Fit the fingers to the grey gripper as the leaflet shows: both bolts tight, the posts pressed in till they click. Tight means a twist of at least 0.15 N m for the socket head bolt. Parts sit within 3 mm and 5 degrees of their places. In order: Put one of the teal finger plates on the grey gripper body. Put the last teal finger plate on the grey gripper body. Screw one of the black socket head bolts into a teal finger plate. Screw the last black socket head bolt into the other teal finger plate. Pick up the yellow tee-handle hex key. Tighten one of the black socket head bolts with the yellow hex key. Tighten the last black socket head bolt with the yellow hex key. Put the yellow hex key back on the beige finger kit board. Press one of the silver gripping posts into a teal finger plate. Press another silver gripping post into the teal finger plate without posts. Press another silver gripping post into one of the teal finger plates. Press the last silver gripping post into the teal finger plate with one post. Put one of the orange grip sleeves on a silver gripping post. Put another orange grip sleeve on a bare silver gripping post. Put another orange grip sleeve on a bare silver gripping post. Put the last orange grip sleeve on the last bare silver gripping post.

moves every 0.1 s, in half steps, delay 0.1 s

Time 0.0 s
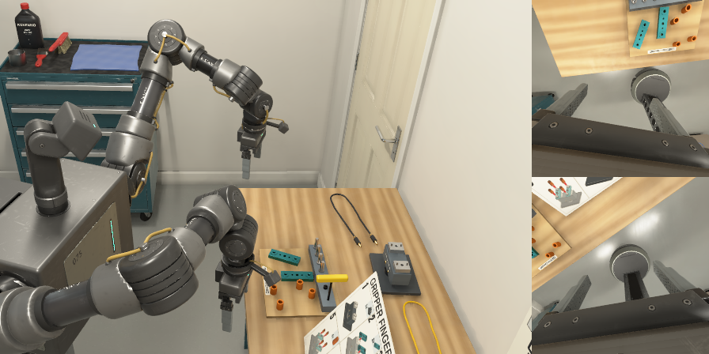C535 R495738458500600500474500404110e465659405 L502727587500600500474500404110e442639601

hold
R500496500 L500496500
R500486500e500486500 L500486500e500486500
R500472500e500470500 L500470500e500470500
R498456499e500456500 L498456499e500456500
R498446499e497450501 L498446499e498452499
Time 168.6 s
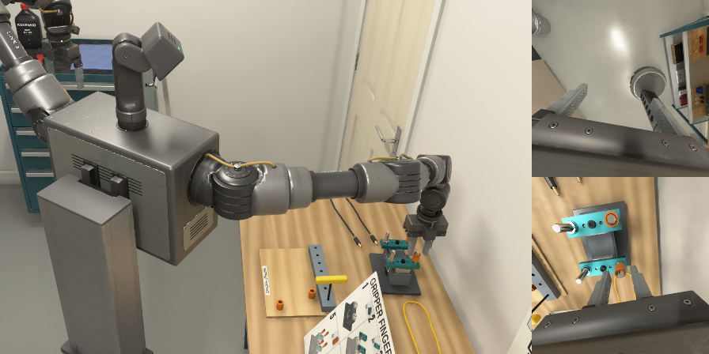C535 R627766544500600500600500508034e586675504 L354693640500600500587500451110e326605585

R432466502
R401480503e507478446
R380494502
R370502502
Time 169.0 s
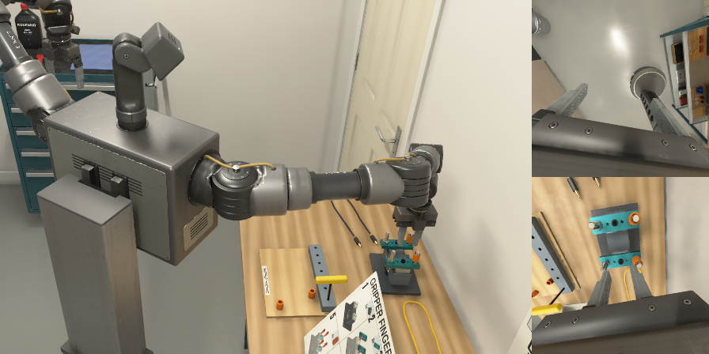C535 R615759545501600500600499508034e587670494 L354693640500600500587500451110e326605585

R369506498e502494476
R370512492e501490486
R372518486
R374522478
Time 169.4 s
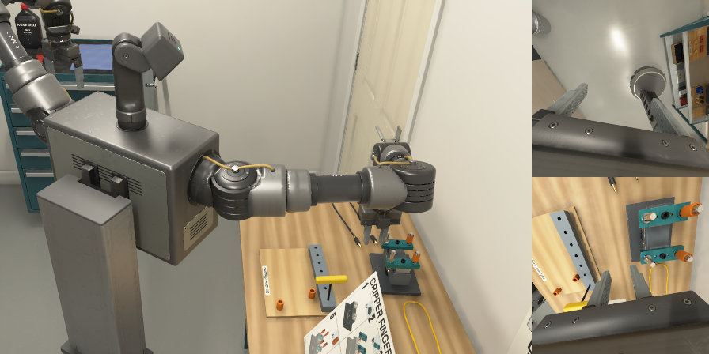C535 R590760545501600500600499508034e588668489 L354693640500600500587500451110e326605585

R377526471
R379530465
R382538460
R386542452e497530530
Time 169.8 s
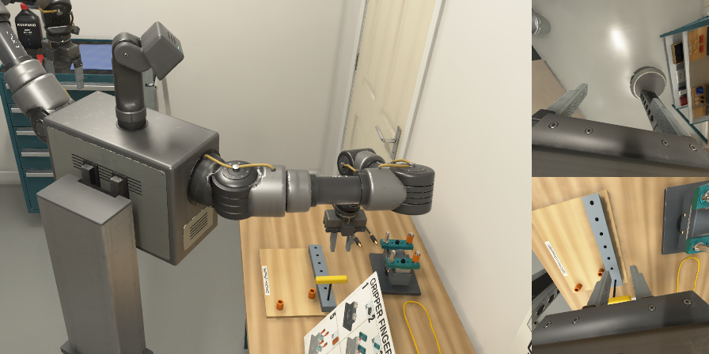C535 R565765540501600500600499508034e588671490 L354693640500600500587500451110e326605585

R394548444e496532534
R401550440
R408554435
R416556431
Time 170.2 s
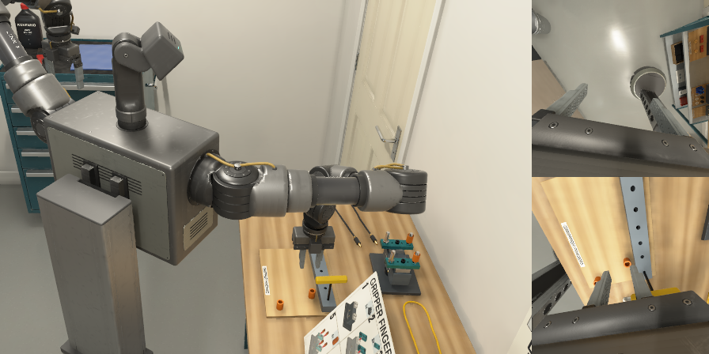C535 R544774529501600500600499508034e587678497 L354693640500600500587500451110e326605585

R429552434
R447540446
R464528461
R479518476
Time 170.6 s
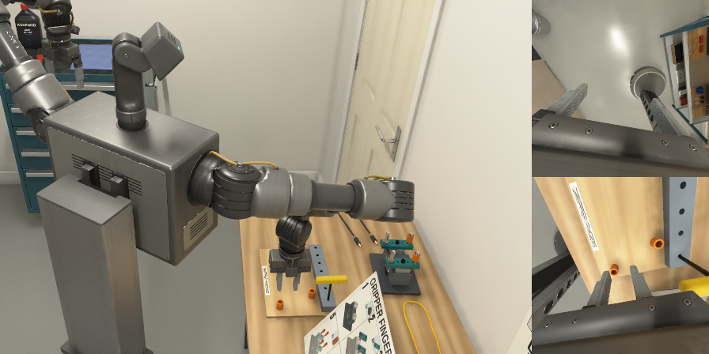C535 R530784517500600500600500508034e584691503 L354693640500600500587500451110e326605585

R488510489
hold
hold
hold
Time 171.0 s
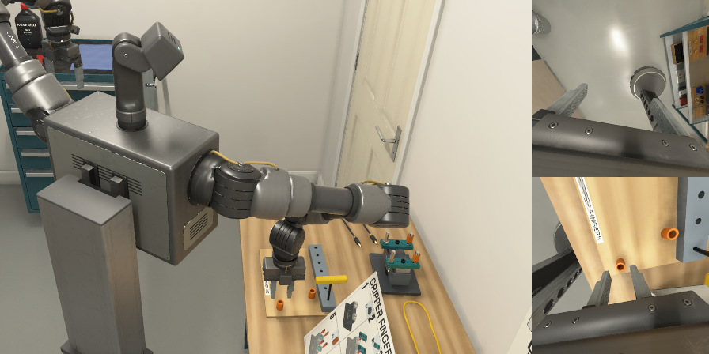C535 R527786514500600500600500508034e583695504 L354693640500600500587500451110e326605585

R502512499
R502526499
R501540496
R500542498
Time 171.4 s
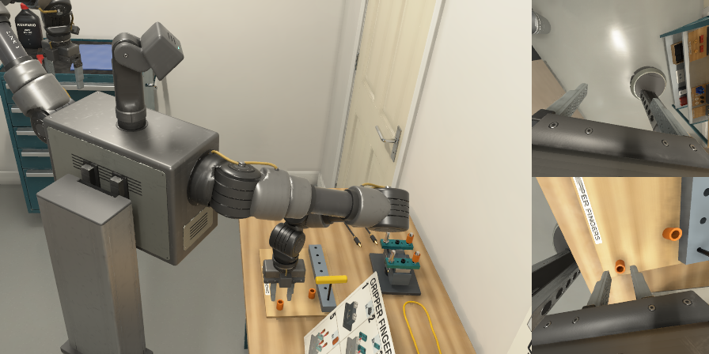C535 R527790514500600500600500508034e583697502 L354693640500600500587500451110e326605585

R500534500
R502522500
hold
R500502500
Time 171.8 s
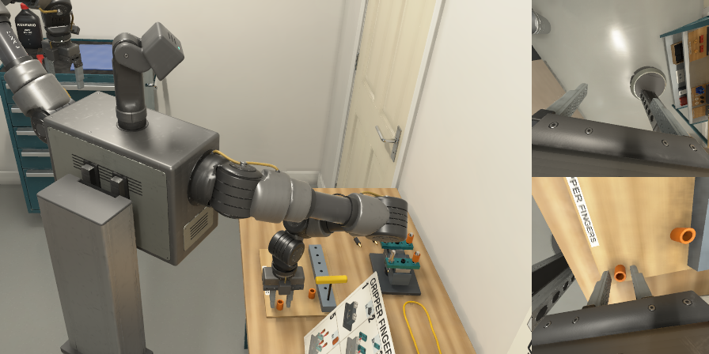C535 R527796514500600500600500508034e582701499 L354693640500600500587500451110e326605585

hold
hold
hold
R500500500500500500466
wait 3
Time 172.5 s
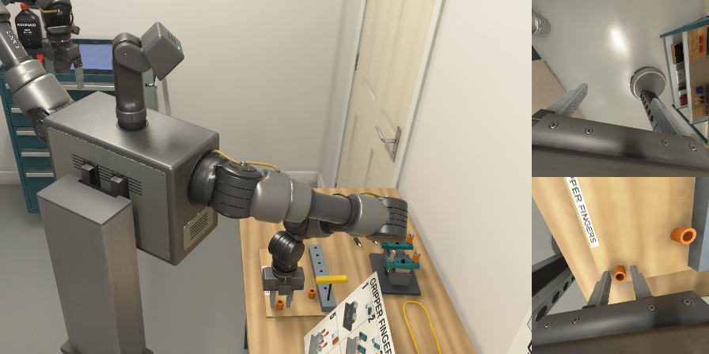C535 R527796514500600500600500508034e582701499 L354693640500600500587500451110e326605585

hold
hold
R500492500
R502478500
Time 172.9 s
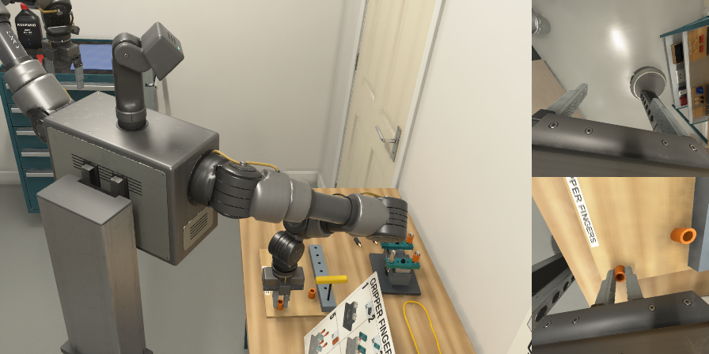C535 R527796514500600500600500508018e582701499 L354693640500600500587500451110e326605585

R515460514
R537444534
R559438555
R575444567
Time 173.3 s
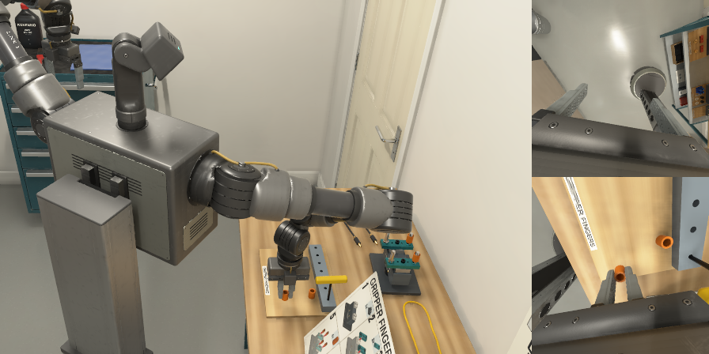C535 R531787518500600500600500508018e584695499 L354693640500600500587500451110e326605585

R585450574
R592452573
R596454572
R596456570
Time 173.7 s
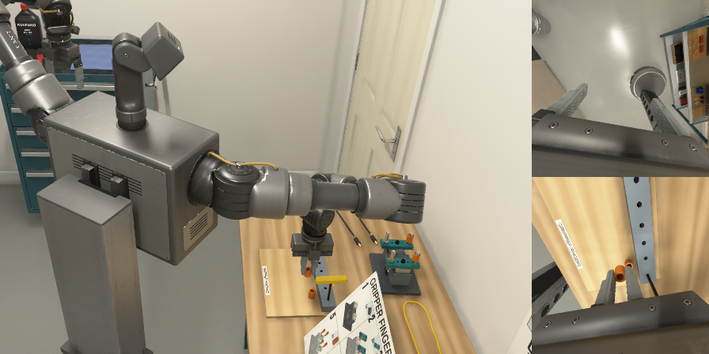C535 R548777532500600500600500508018e587683494 L354693640500600500587500451110e326605585

R600460565e502462499
R602460565e500462508
R605462562
R605462560
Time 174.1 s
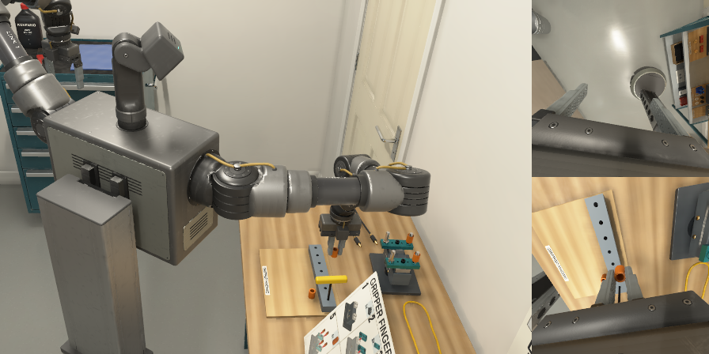C535 R568769545500600500600500508018e587675493 L354693640500600500587500451110e326605585

R608466556
R606466554
R608468554
R605470550
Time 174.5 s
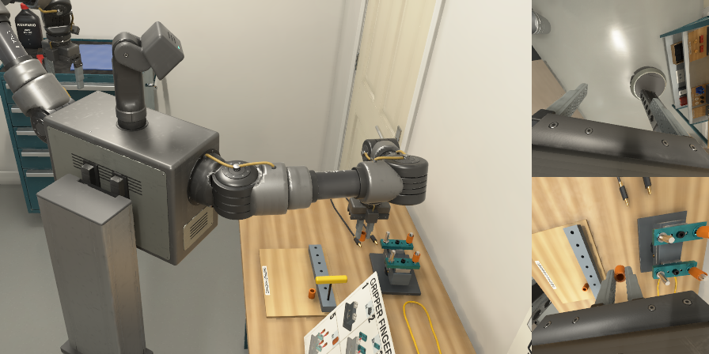C535 R589762556499600500600501508018e587671499 L354693640500600500587500451110e326605585

R593476543
R572486534
R550500522
R528510511
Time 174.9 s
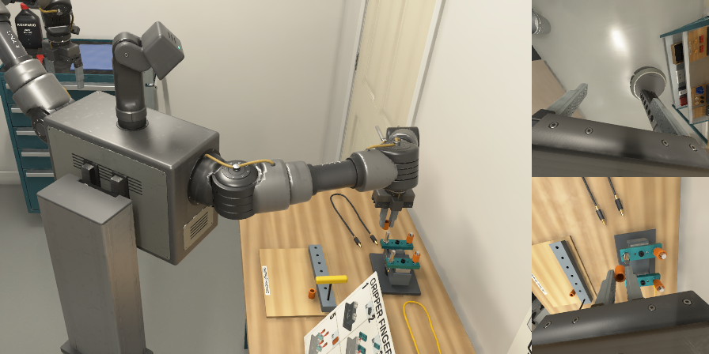C535 R606758563500600500600500508018e584669510 L354693640500600500587500451110e326605585

R512512503
hold
hold
hold
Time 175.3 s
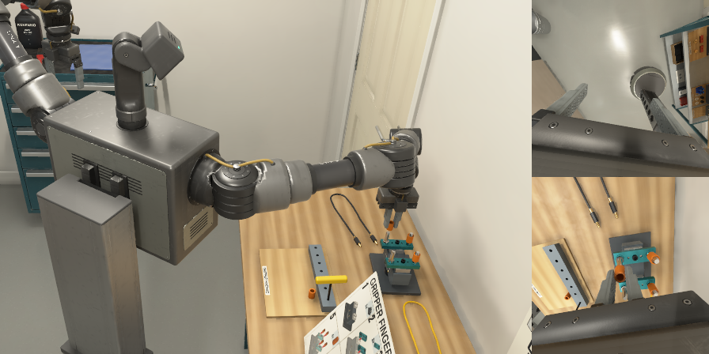C535 R609760564500600500600500508018e583671513 L354693640500600500587500451110e326605585

hold
R498510501
R498520501e499502506
R498528500e499506506
R500526500e501514504
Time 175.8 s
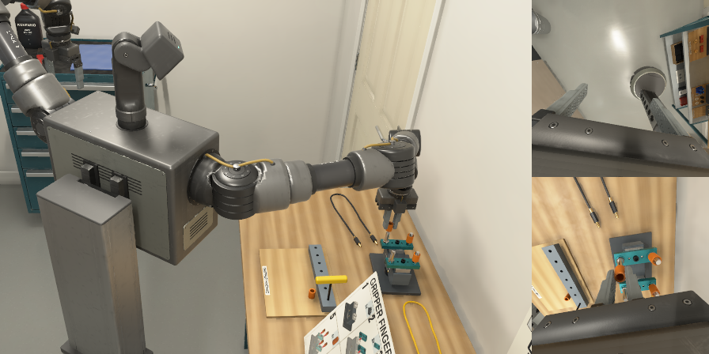C535 R609761564500600500600500508018e583671514 L354693640500600500587500451110e326605585

R500526500e501516504
R500528500
R500528500
R500526500
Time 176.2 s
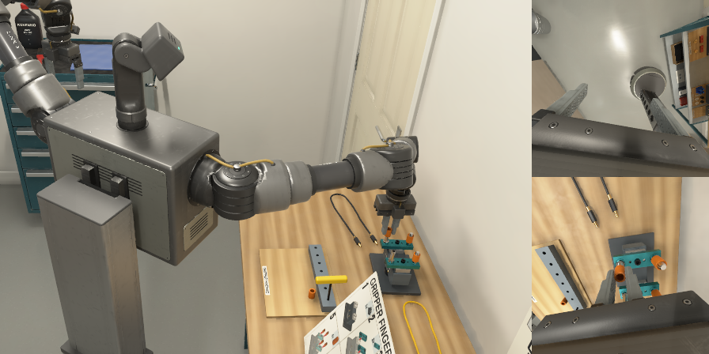C535 R609767564500600500600500508018e582674515 L354693640500600500587500451110e326605585

R500522500
R500516500
hold
hold
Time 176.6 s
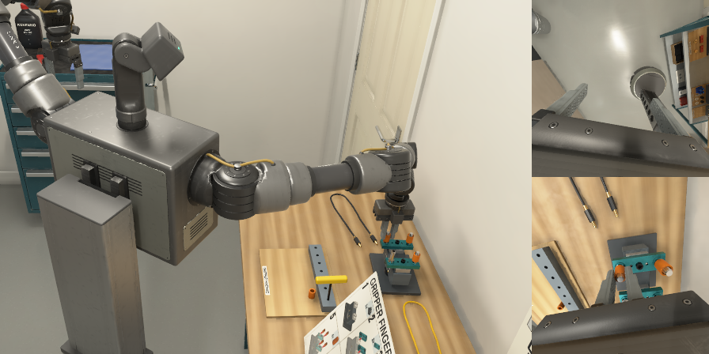C535 R609771564500600500600500508018e582677515 L354693640500600500587500451110e326605585

hold
R500502500500500502516
hold
R500502500500500500500
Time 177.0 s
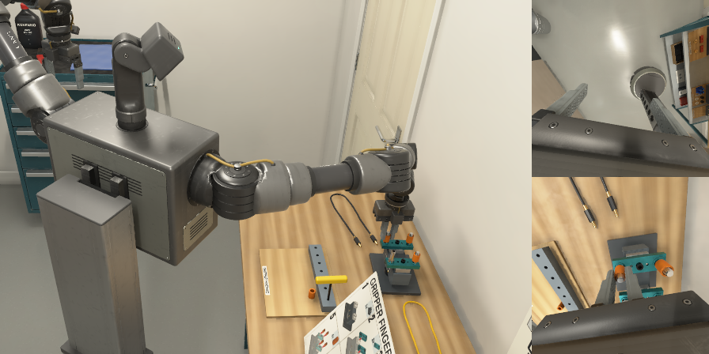C535 R609772564500600500600500508022e582677516 L354693640500600500587500451110e326605585

hold
R500498500
R500488500
R500476500
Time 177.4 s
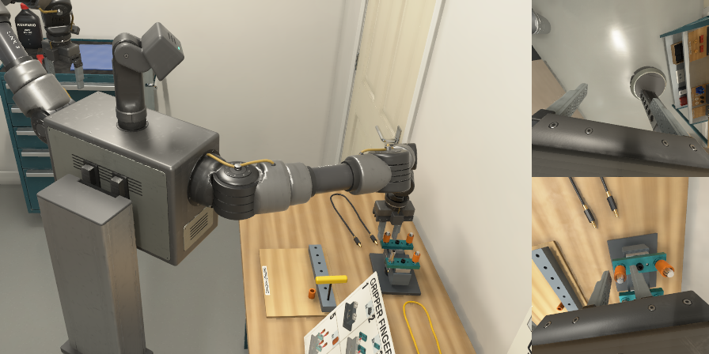C535 R609772564500600500600500508034e582677516 L354693640500600500587500451110e326605585

R500464500
R497458497500498500500
R488458491498492500500
R472466481494482501500
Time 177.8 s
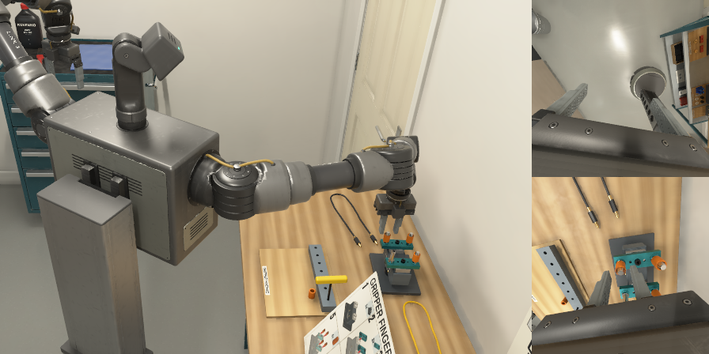C535 R608765564500600500600500509034e583673514 L354693640500600500587500451110e326605585

R446482467488466497500
R421500451482450496500
R404516438479438493500e505482481
R393524431480432491500e499478496
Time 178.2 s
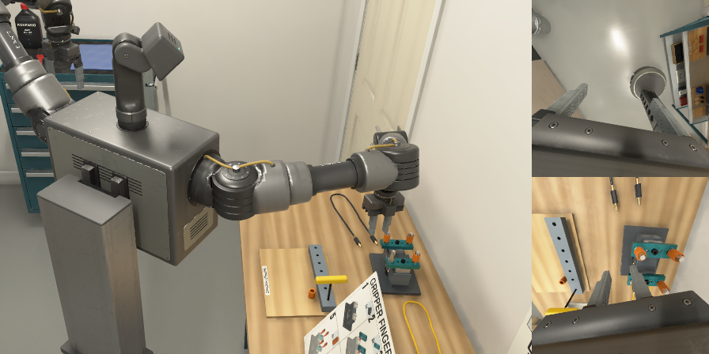C535 R597762557504600492594499534034e584669509 L354693640500600500587500451110e326605585

R390528429480430489500e496484507
R391528431480430487500
R391528433481428483500
R394528438486430482500e474512574
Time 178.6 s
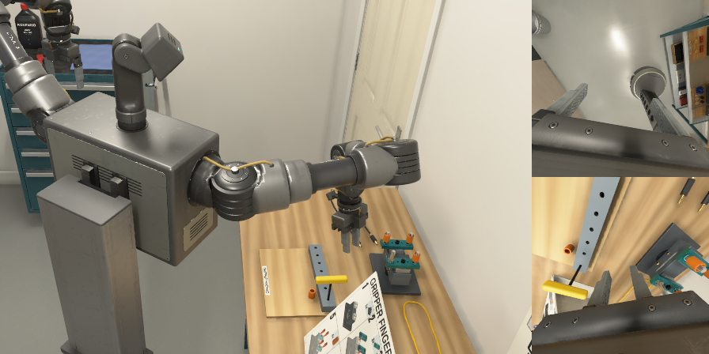C535 R575767544519597484567499574034e584667509 L354693640500600500587500451110e326605585

R395532438488430481500e455520611
R399538439490434481500e430530646
R416548445493450486500e423556634
R440554457496470491500e426570606
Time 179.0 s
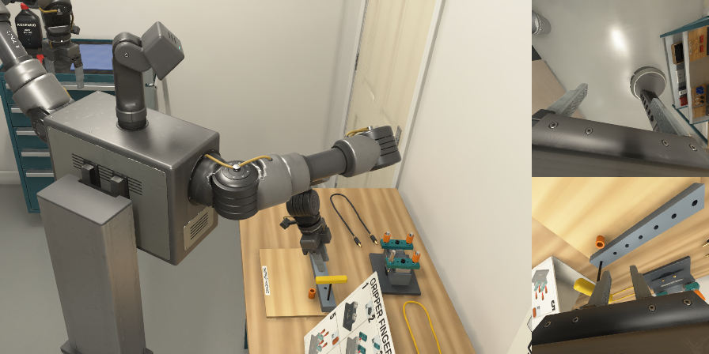C535 R555774532538592490527500596034e576671529 L354693640500600500587500451110e326605585

R471556468499486496500e456564555
R494550480e484548515
R509536490e509528488
R510520494
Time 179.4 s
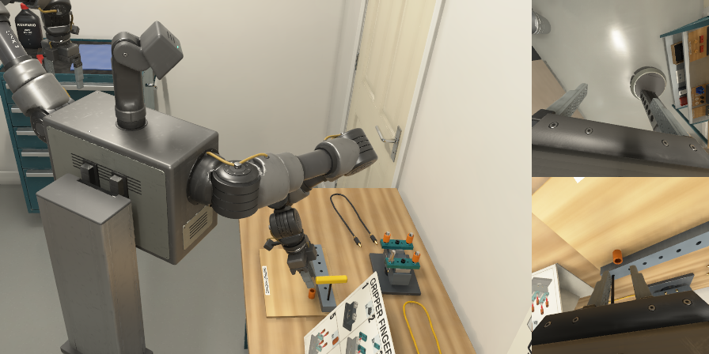C535 R549785526542591493517500598034e566683543 L354693640500600500587500451110e326605585

R504508499
hold
hold
hold
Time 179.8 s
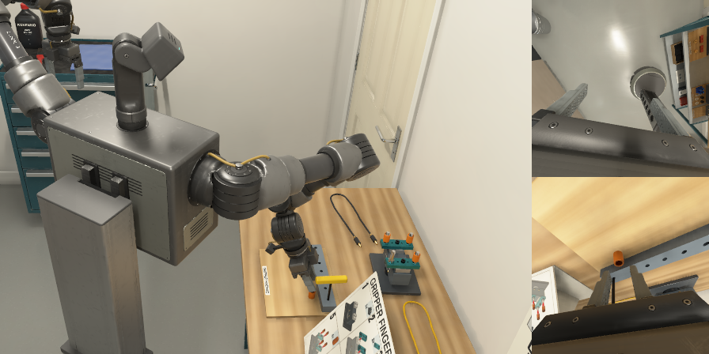C535 R550786526542591493517500598034e567685541 L354693640500600500587500451110e326605585

hold
R502512499
R500526498
R500540498
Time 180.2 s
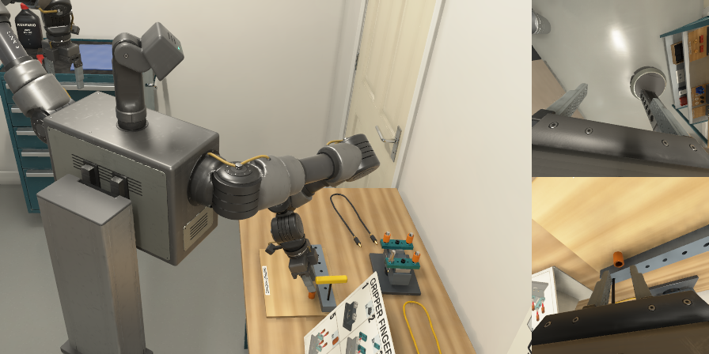C535 R551788526542591493518500598034e567685541 L354693640500600500587500451110e326605585

R500542500
R500534500
R500522500
R500510500
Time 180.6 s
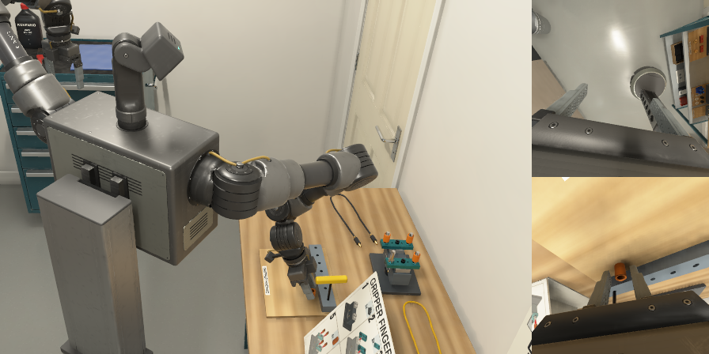C535 R550795526542591493518500598034e567692540 L354693640500600500587500451110e326605585

hold
hold
R500500500500500500466
hold
hold
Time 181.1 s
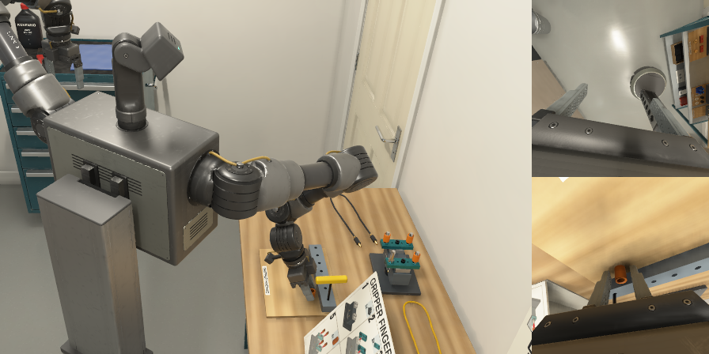C535 R551796526542591493518500598033e567693539 L354693640500600500587500451110e326605585

hold
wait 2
R498498500
R494488501
R493476503
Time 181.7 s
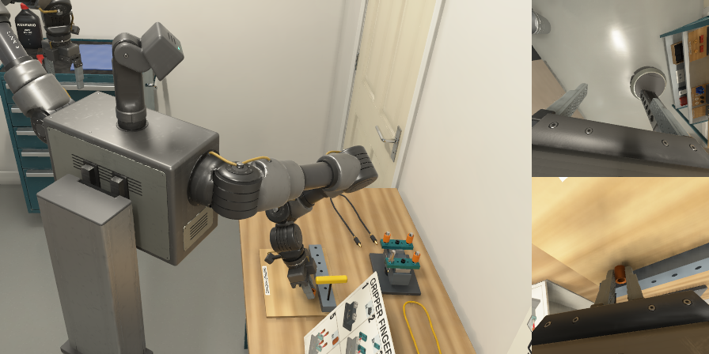C535 R550796526542591493518500598018e567693539 L354693640500600500587500451110e326605585

R504460507
R523448514
R557438522
R584436526
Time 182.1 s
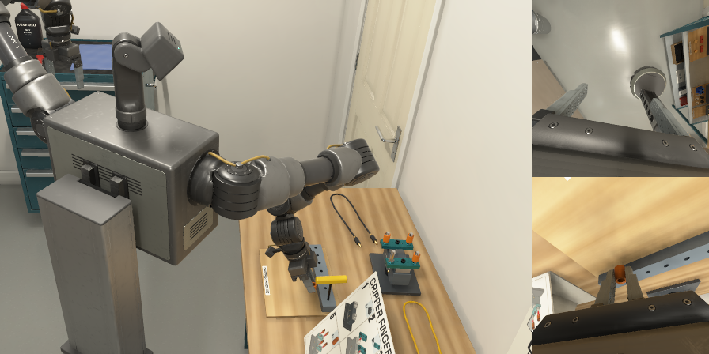C535 R551789527542591493517500598018e568687539 L354693640500600500587500451110e326605585

R606438529
R612438531e561434381
R616438532
R612438531
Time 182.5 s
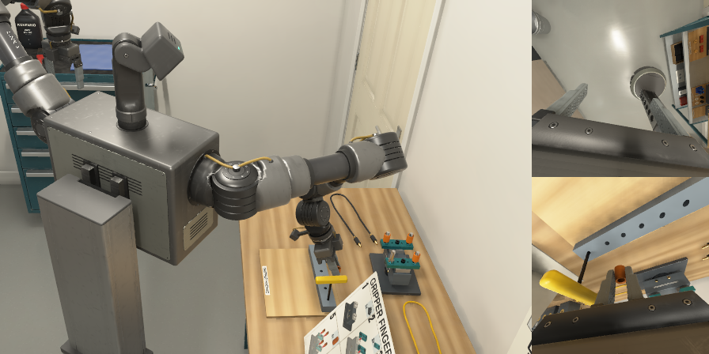C535 R570776533541591493518500598018e580671520 L354693640500600500587500451110e326605585

R611438533
R609438534
R602446530e509486453
R591456526e505496468
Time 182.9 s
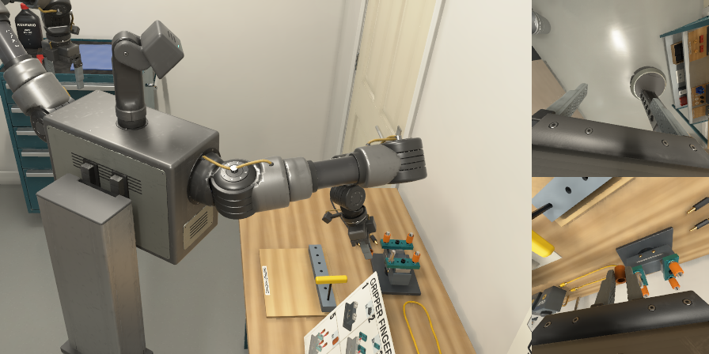C535 R592764539541591493518500598018e585662504 L354693640500600500587500451110e325604585

R570474517
R550490514
R529504509
R511510505
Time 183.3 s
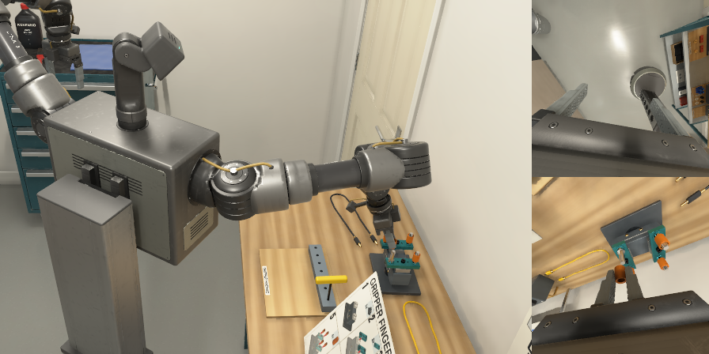C535 R607758543541591493518500598018e586661499 L355692640500600500587500451110e326605585

hold
R500502500
hold
hold
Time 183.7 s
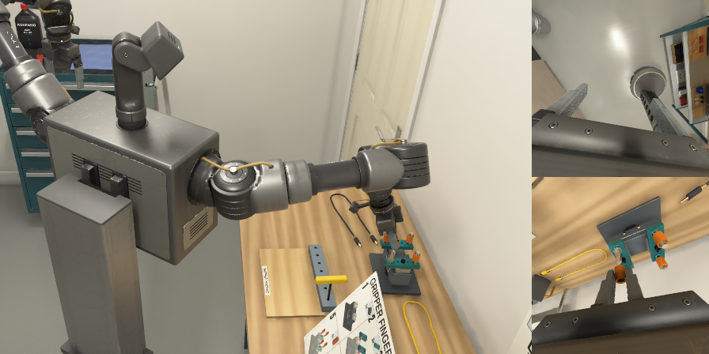C535 R609760543542591493517500598018e586662499 L354693640500600500587500451110e326605585

R500512500
R498522501
R498528501e501524502
R500526502e502526500
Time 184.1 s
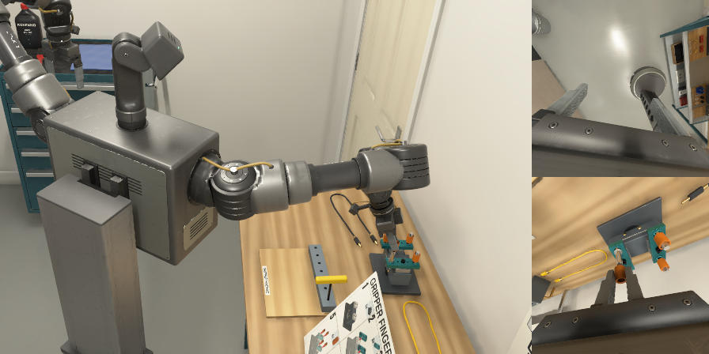C535 R609762543542591493517500598018e586664500 L354693640500600500587500451110e326605585

R500528498e502526500
R500528500e501520506
R500528500500500500500e501522506
R498526500e501524502
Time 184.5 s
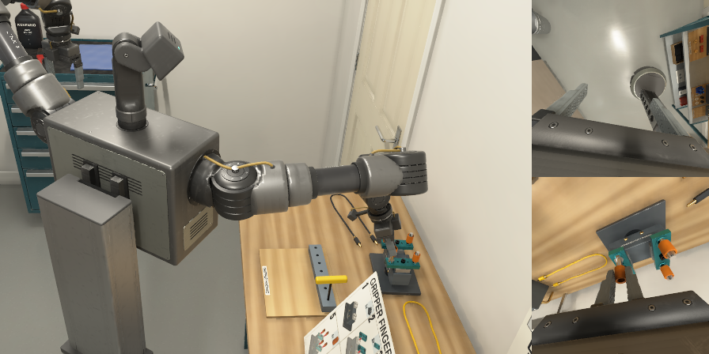C535 R609767543542591493518500598018e586668500 L354693640500600500587500451110e326605585

R498522500e502524499
R500516500e503520497
hold
hold
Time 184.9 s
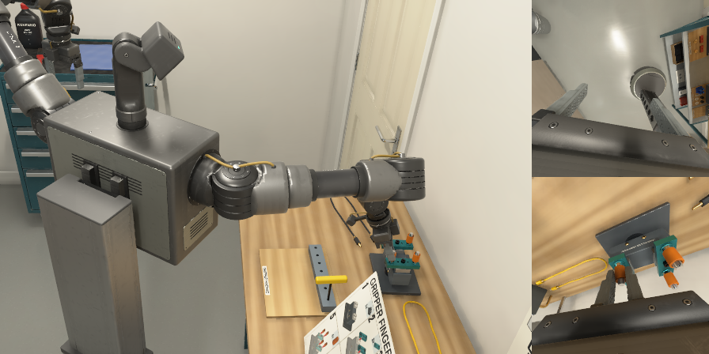C535 R609772544542591492518500598018e586673501 L354693640500600500587500451110e326605585

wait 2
R500504500500500500540
R500504500500500500540
R500504500500500502540
R500504500500500502540
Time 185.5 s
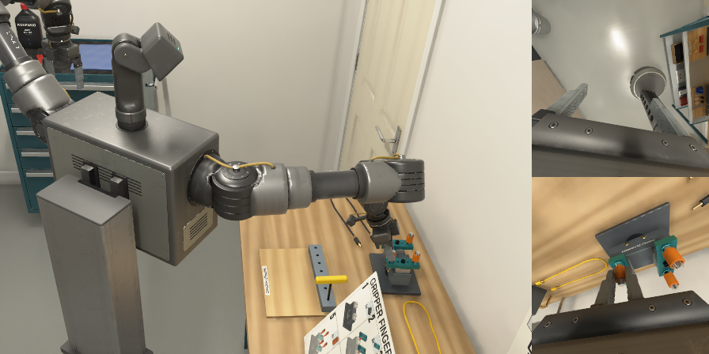C535 R609772544542590493518500598018e586673500 L354693640500600500587500451110e326605585

R500500500500500500538
hold
hold
hold
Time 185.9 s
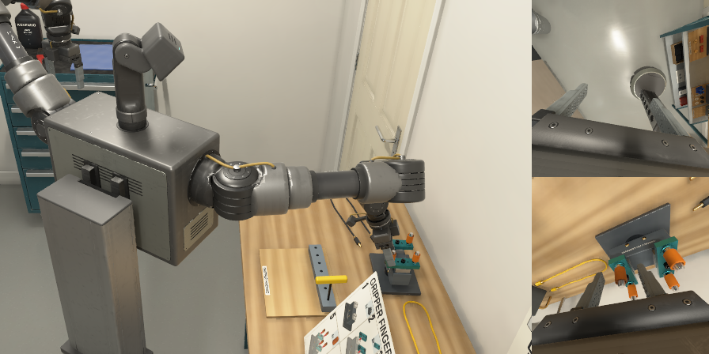C535 R609772544542591493518500598064e586673500 L354693640500600500587500451110e326605585

hold
hold
R502494500
R500484500
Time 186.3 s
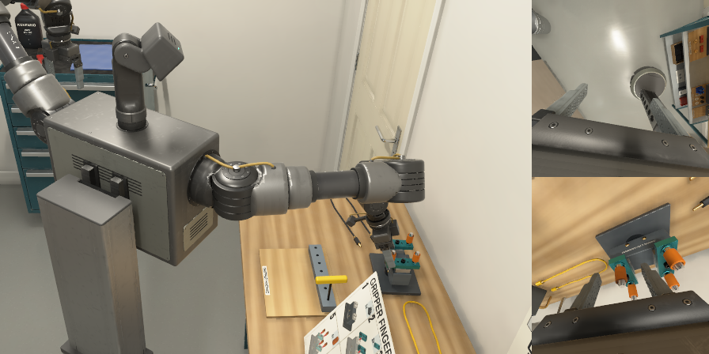C535 R609772544542591493518500598070e586673500 L354693640500600500587500451110e326605585

R500470500
R500458500
R501444506502500511500
R502428517504500528500
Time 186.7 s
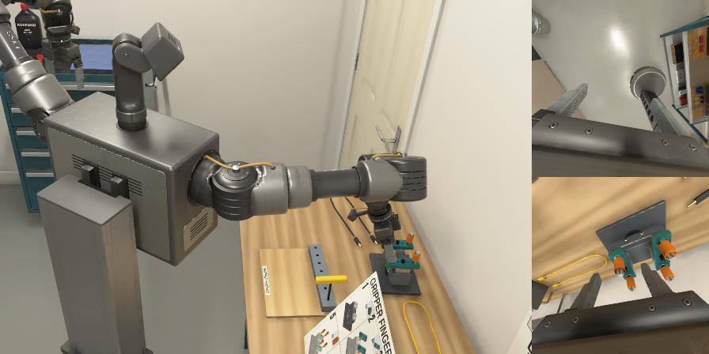C535 R609766544541591493517500598070e586671499 L354693640500600500587500451110e326605585

R507416530507500541500
R511416542507502547500e495454505
R512424546508502545500e490456533
R511438542506500536500e488462542
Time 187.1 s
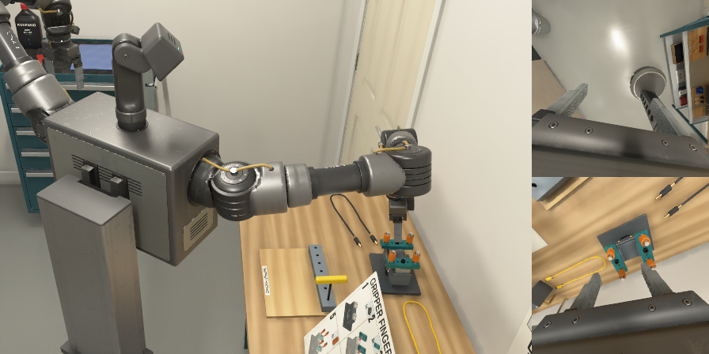C535 R610750550515599497518500598070e586663496 L354692640500600500587500451110e326605585

R506458528505500524500e490474535
R504474517501500513500e493486523
R503486507501500506500
hold
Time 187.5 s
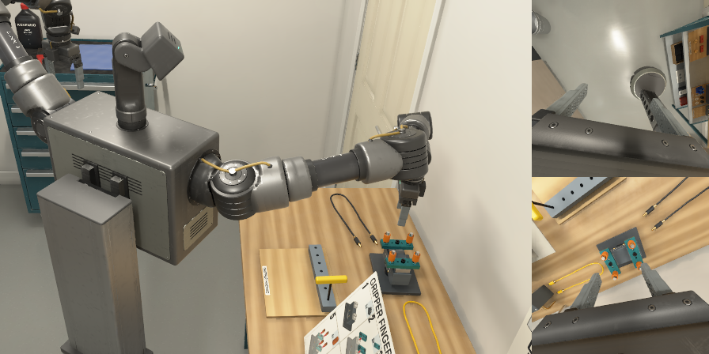C535 R612742555500600500518500598070e584657502 L354693640500600500587500451110e326605585

hold
hold
hold
hold
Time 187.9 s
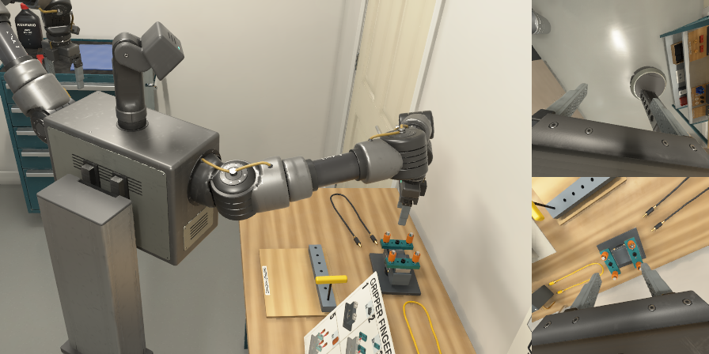C535 R612742555500600500518500598070e584657503 L354693640500600500587500451110e326605585

hold
hold
hold
hold
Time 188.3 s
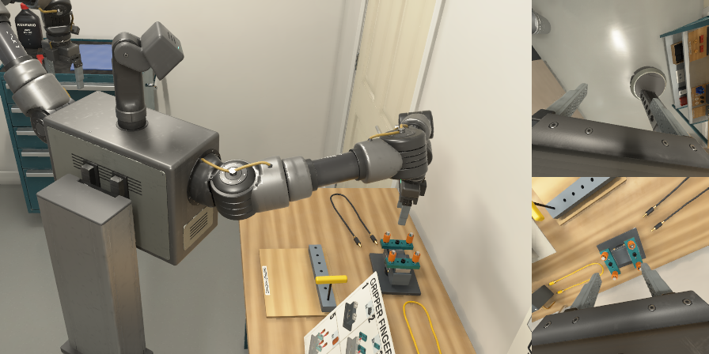C535 R612742555500600500518500598070e584657503 L354693640500600500587500451110e326605585

hold
hold
hold
hold
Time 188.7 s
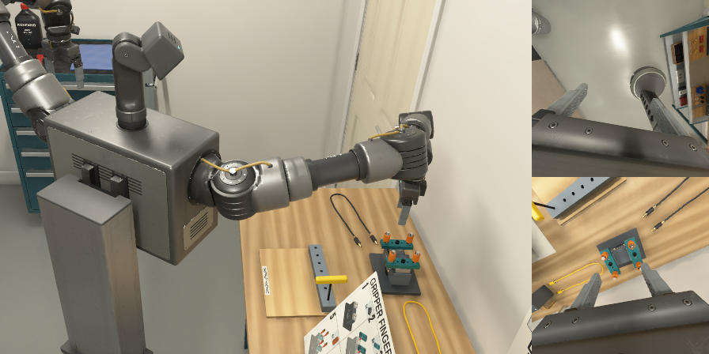C535 R612742555500600500518500598070e584657503 L354693640500600500587500451110e326605585

done
